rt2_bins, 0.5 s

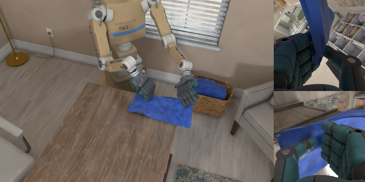R 702 -148 821, 45 29 -85, 71 47 53, 9, tips 0 -19 181, 43 16 183, 14 16 183, -14 16 183, -43 16 183. L 927 40 898, 88 -40 -25, 19 78 -59, 1, tips 0 18 181, 43 -9 184, 14 -9 184, -14 -9 184, -43 -9 184. Camera 1728 -751 2145, -61 31 -73, 45 89 0

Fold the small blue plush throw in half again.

0 131 130 128 128 128 128 237 128 128 128 128 128 128 128 128 128 128 128 128 128 128 128 129 128 133 134 125 126 255 128 128 128 128 128 128 128 128 128 128 128 128 128 128 128
